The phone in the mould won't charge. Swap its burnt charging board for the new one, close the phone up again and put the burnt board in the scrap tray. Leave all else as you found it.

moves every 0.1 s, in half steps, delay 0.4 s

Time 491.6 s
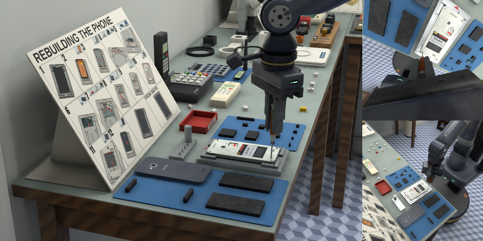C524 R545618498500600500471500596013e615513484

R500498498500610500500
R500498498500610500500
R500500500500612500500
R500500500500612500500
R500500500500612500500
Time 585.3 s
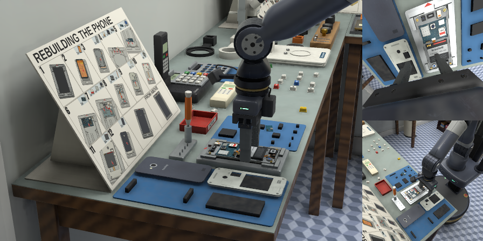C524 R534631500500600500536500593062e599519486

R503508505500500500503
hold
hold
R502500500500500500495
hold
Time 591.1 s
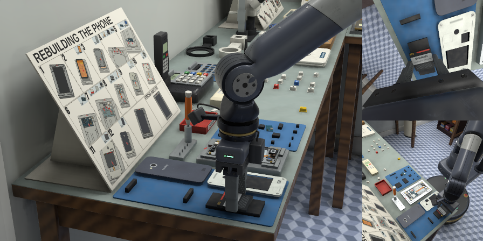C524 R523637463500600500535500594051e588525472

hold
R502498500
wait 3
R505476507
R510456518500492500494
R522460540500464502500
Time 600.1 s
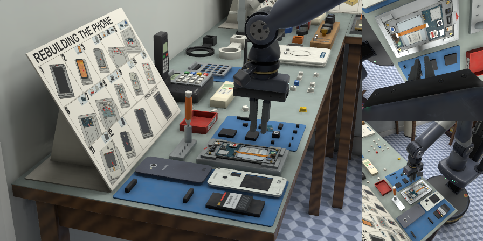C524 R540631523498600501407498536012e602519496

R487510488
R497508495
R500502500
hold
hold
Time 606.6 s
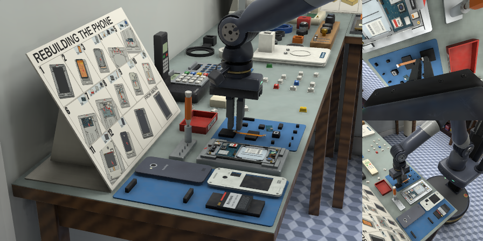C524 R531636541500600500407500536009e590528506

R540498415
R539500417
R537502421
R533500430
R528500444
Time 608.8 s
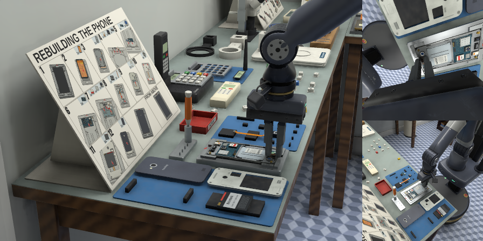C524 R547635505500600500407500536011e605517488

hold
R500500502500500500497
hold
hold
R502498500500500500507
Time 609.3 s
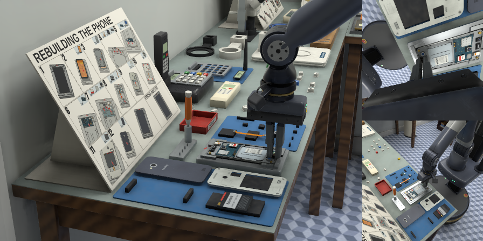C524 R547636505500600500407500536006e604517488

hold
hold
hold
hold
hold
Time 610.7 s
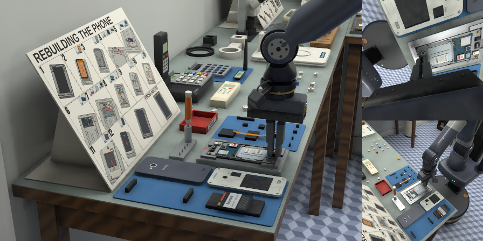C524 R548634505500600500407500536005e605516488

R443494583
R441494585
R441496585
R443498583
R443500583
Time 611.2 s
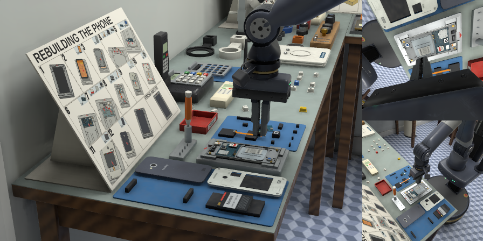C524 R539627516500600499407500536005e603518492

R444500578
R447502574
R456502566
R466502554
R476508533
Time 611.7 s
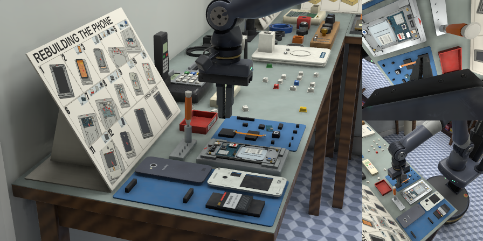C524 R523627539500600500407500536005e589528504

R487514517
R497510507
hold
hold
hold
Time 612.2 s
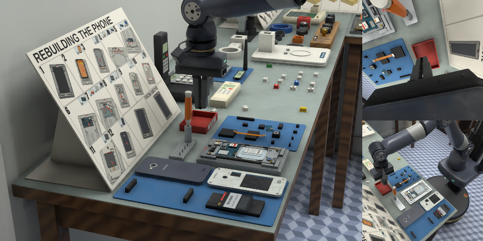C524 R512628555500600500407500536005e579539514

hold
hold
hold
R500498498
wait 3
R504518501
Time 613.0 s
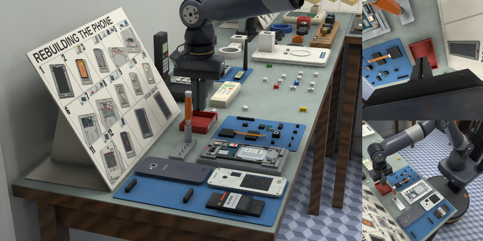C524 R511629555500600500407500536005e579540514

R506538501
R506542501
R504536499
R502522500
R502510498
R502504498
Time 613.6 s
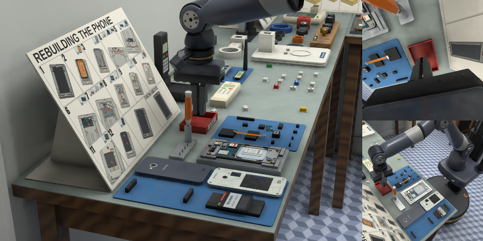C524 R511633556500600500407500536005e578542515

R502502500500500500514
R502500500500500500507
hold
hold
hold
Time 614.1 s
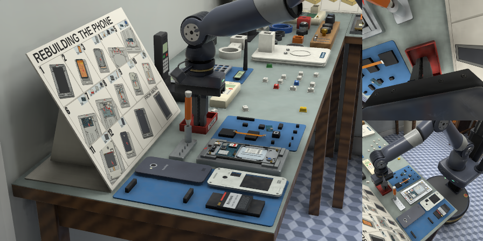C524 R511639555500600500407500536005e576543516

hold
R500476502
R504454501500500500497
R524446495500496500506
R547450491500490500500
R572468484500486500500
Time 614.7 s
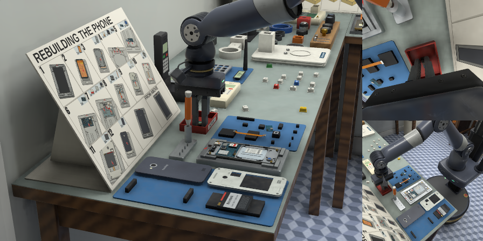C524 R511639555500600500407500536012e576544516

R589488478500484500500
R597496477500482500500
R599496476500482500500
R595498477500482500500
R588504481500484500500
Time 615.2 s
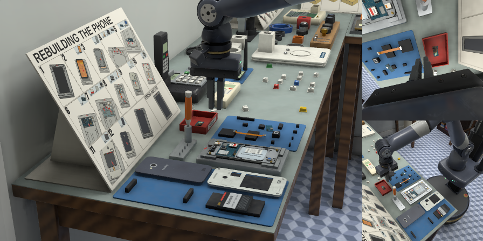C524 R523628553500600500404500528008e585534512

R570516484500486498500
R549528488500490498500
R527534493
R512532498
R504522499
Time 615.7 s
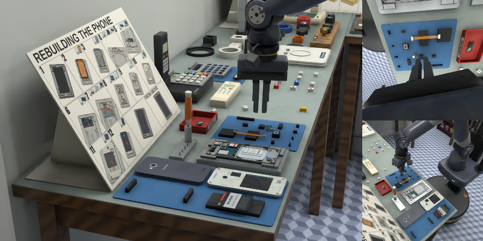C524 R548629547499600500401499513008e602521506

R502510500
hold
hold
R500500500
hold
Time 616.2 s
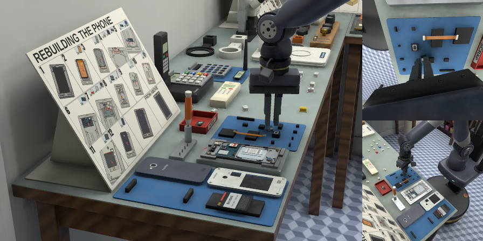C524 R553636546500600500400500509008e602521506

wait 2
R502504502
R502508502
R500508502
R500504500
R500504500
R502504500
R502504500
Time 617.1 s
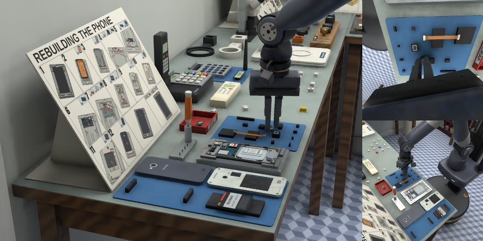C524 R553638546500600500400500509008e602522507

hold
hold
hold
R500500500500500500497
hold
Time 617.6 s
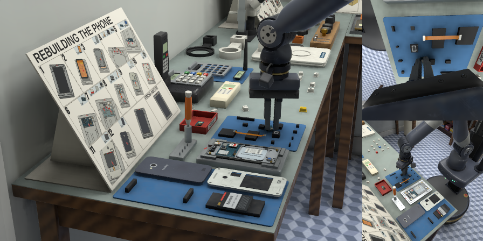C524 R553639546500600500400500509008e601523508

hold
hold
hold
R502498500500500500507
hold
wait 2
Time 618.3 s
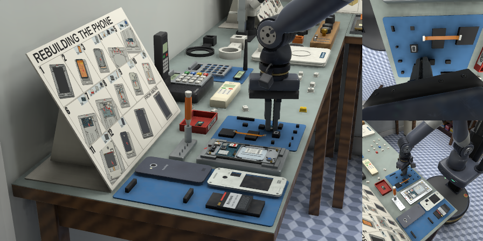C524 R553639546500600500400500509005e601523508

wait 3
R502496500
R502490500
R502488500
R500486500
R500484500
R499472494
R498464480500502500500
R492470451500508500500
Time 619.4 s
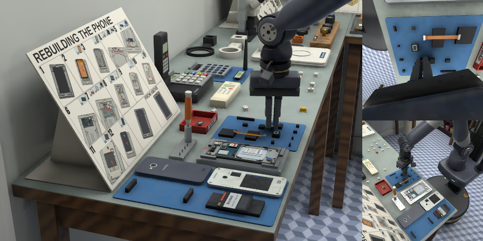C524 R553637546500600500400500509005e602522507

R489486423500516500500
R487496405500518500500
R486498401498518500500
R485500405498518500500
R486500411498518500500
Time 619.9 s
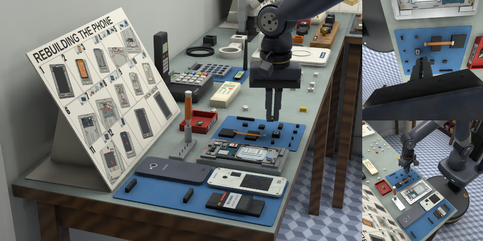C524 R552631539500600500401500514005e605519502

R488498419498516500500
R490498431498514500500
R495510456498510500500
R499520476
R500518492
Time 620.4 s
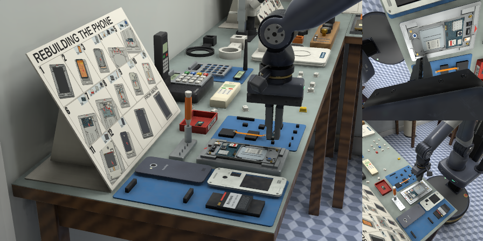C524 R548630513500600500405500531005e607516491

R500510500
R502504502
R502502500
hold
hold
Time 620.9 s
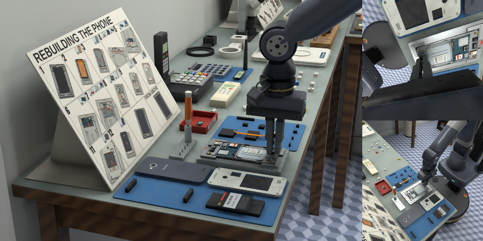C524 R547634505500600500407500536005e606516488

hold
hold
hold
R500500502
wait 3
R502502502
R505504503
R504504501
R502504502
hold
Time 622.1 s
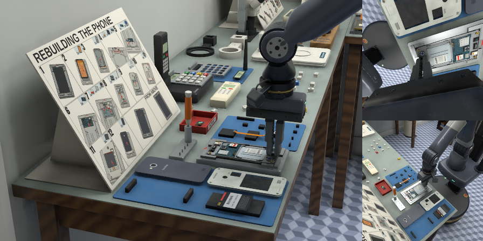C524 R547634505500600500407500536005e605517488

R502502500500500500514
R502500498500500500508
hold
hold
hold
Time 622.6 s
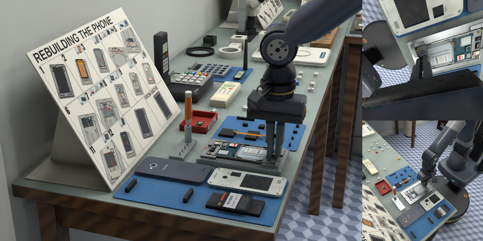C524 R547635505500600500407500536005e605517489

hold
R500498502
R500494502
R500492500
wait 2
R502498500
hold
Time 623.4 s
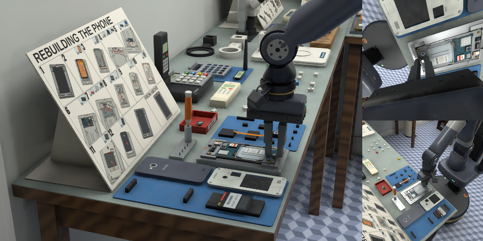C524 R547635505500600500407500536013e605517488

hold
R500502502
R500504502
R500504502
R502504502
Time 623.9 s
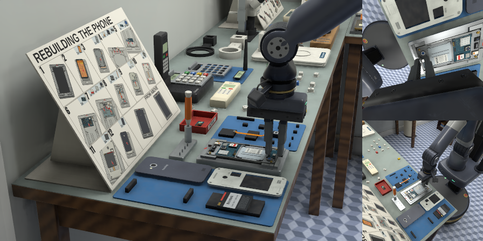C524 R548634505500600500407500536013e605516488

R502504502
hold
hold
R500500500500500502497
hold
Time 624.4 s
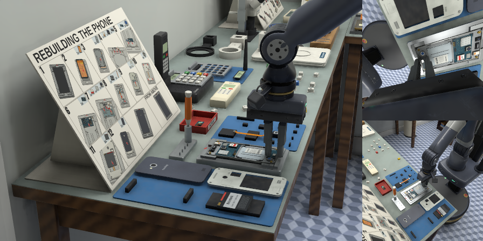C524 R547636505500600500407500536013e605517489

R502500500500500500497
hold
R502500502500500500497
hold
hold
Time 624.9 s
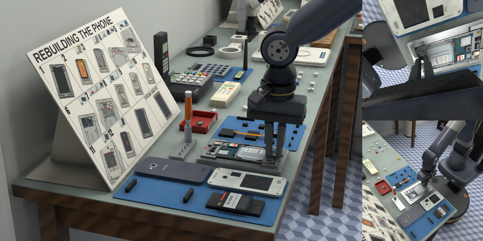C524 R547636505499600500407499536007e605517489

hold
hold
R500500500500500500507
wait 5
R502498498
hold
R502500498
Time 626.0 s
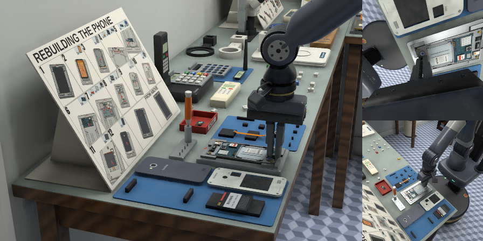C524 R547636505500600500407500536005e604517489

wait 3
R502500500500500500514
R502500500500500500508
hold
hold
R500498502
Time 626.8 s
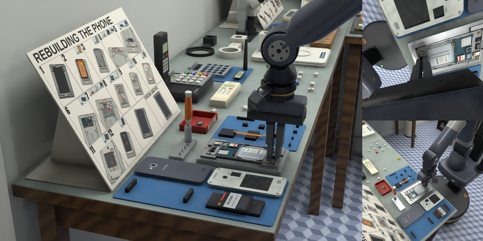C524 R547636505499600500407499536005e605517488

R500496502
R500492500
R500490500
R500492502
hold
R502498500
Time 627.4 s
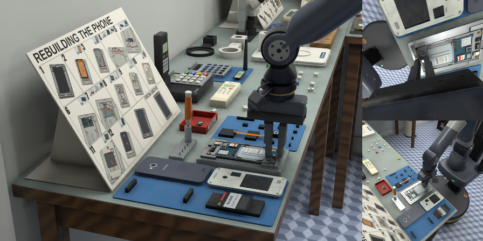C524 R547635505499600500407499536013e605517488

hold
hold
R496488509500500500497
R490476522
R481482547500500498500
R471494569
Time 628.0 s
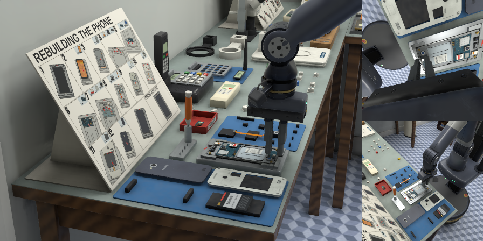C524 R547634505499600500407499536013e606516488

R463500583
R462500585
R462500585500500500503
R465500580
R469500569
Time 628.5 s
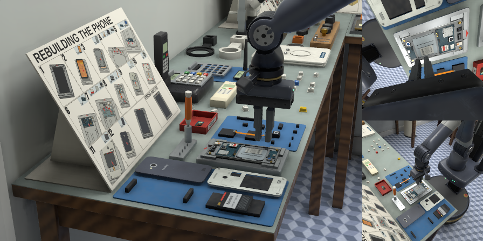C524 R542631516500600500407501536010e603518492

R475504558502500500500
R485514538502500500503
R493522518500500500497
R499518504
R500510500
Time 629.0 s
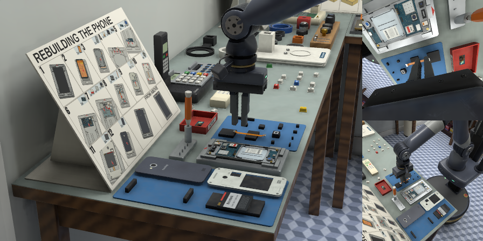C524 R532631537501600499407501536013e594525503

hold
hold
R502498500
R502498500500500500503
hold
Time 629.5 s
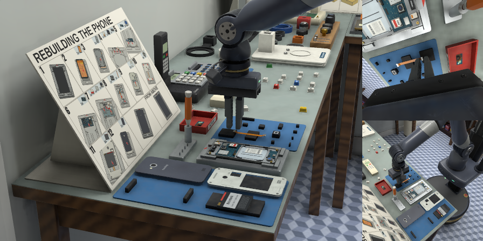C524 R530635541501600499407502536010e590528506

R502504500500500500497
R502508500
R502510500
R502508500
R502506500
R502504500
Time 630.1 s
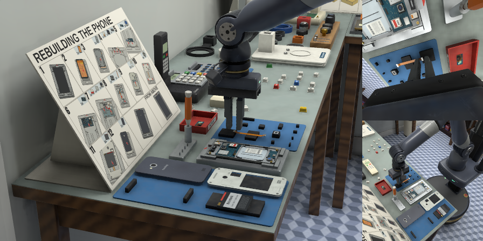C524 R531636541501600499407502536008e589528506

hold
hold
R502500500500500500497
hold
hold
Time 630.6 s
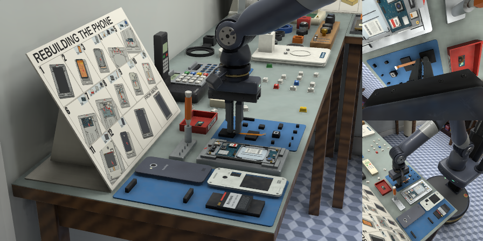C524 R531638541501600499407502536008e589529507

hold
R502500502500500500497
hold
hold
R502500500500500500504
hold
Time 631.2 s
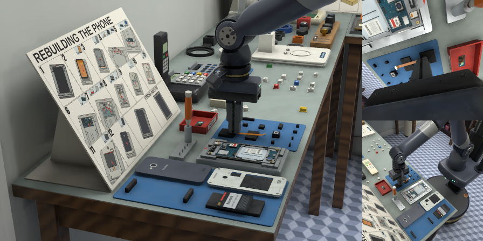C524 R531638541502600499407502536003e589529507

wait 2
R501482496
R500464488
R497462462500500502500
R493474434500500502500
R492488416503500504500
R491496412
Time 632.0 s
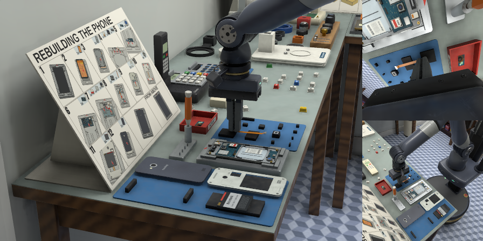C524 R531636540502600499407502536003e589529507

R494498420500500502500
R497500431498500502500
R499508453498500502500
R499512474
R500512488
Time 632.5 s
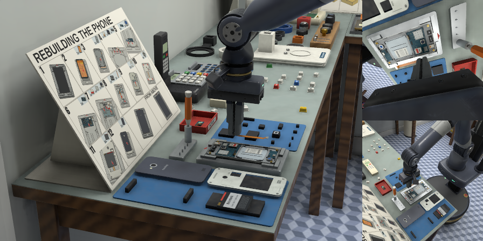C524 R528631521500600501407499536003e593524497

R501508496
R502504500
R502502502
hold
hold
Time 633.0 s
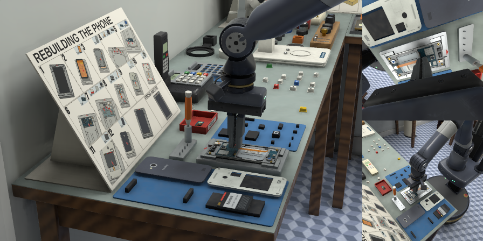C524 R528634512499600501407498536003e593523492

hold
R502502500500500502500
R502506500
hold
R502502502500500502514
R500500502500500502506
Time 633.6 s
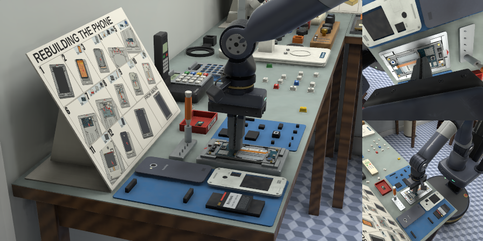C524 R528634512498600501407498536003e592523492

hold
hold
hold
R502498500
R502496500500500500503
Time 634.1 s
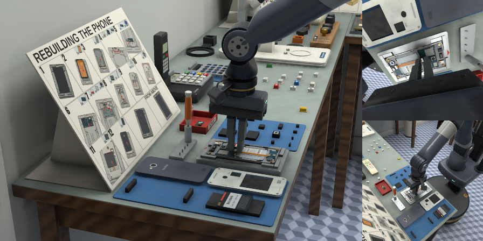C524 R528635512497600501407497536009e592523492

R502494500
R502492500500498500518
R503494495500490500500
R504494489500482500533
R504496487500476500500
R504498487500476498536
R502502491500484498500
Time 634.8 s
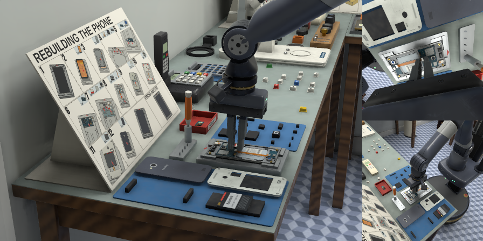C524 R528634512497600501406497534009e593523492

R501502496500494500500
hold
R502500502
hold
hold
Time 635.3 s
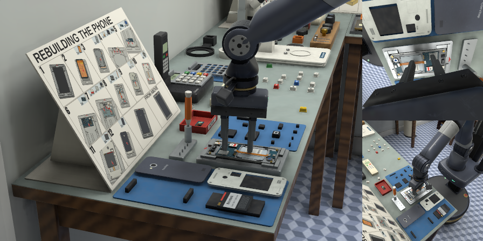C524 R529634509498600500402498517045e593522491

hold
R500500500
R500504500
R502510500
R502514502
R502512502500500502500
R502510502
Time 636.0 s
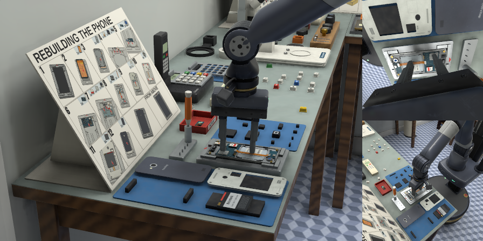C524 R529634509498600500402498518050e593522491

hold
R502510502500500502500
R502504500
R502498500500500498500
R502492500
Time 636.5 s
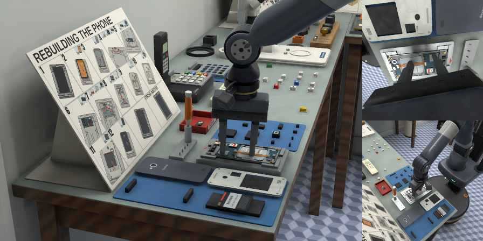C524 R529636509496600501402496517050e593522491

R502484502500500498500
R502484502
R502488502
hold
hold
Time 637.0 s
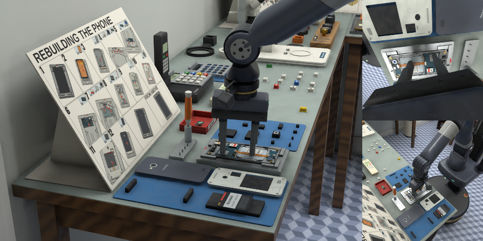C524 R529635509497600500402497517050e593522491

hold
R511490512500502500497
R526482528500506500494
R547484550500510498500
R563492569500514498494
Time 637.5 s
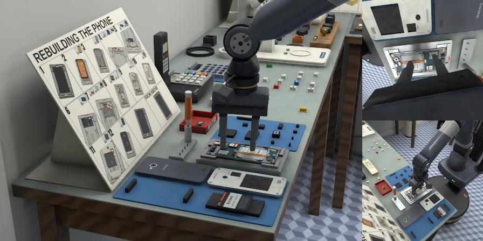C524 R529633509498600500402498517050e594522491

R573498579500516498500
R572500577500516498494
R565502571500514498500
R554504559502512498494
R536516540502508498494
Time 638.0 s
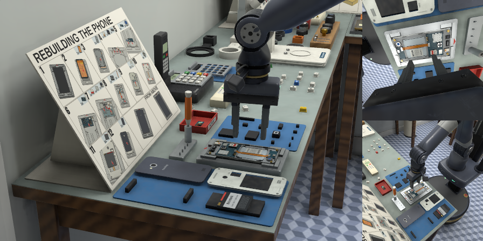C524 R538630519498600500403498524044e600519494

R518526521
R507522507500500500494
R504512501
R502504500502500500496
hold
